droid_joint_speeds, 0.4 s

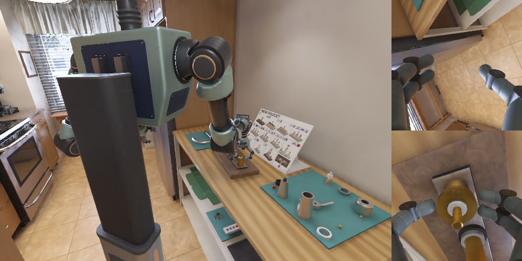R joints 19 1 73 1 -91 -113, 517 -244 934, 0 0 -100, -39 92 0, 52, tips 0 -35 132, 12 34 133, -12 34 133. L joints -23 18 120 0 -54 21, 458 327 1030, 69 13 -72, -71 -8 -70, 60, tips 0 39 145, 12 -38 147, -12 -38 146. Torso joints 937. Base. Camera -434 -426 1498, 84 40 -37, 42 -91 -5

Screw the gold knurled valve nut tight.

[0.00, 0.00, -0.01, -0.01, 0.00, -1.72, 0.59, 0.000, 0.000, 0.000, 0.000, 0.000, 0.000, 0.000, 0.000, 0.000, 0.00, 0.00, 0.00, 0.00, 0.00, 0.00, 0.52, 0.000, 0.000, 0.000, 0.000, 0.000, 0.000, 0.000, 0.000, 0.000, 0.000, 0.000, 0.000, 0.000]
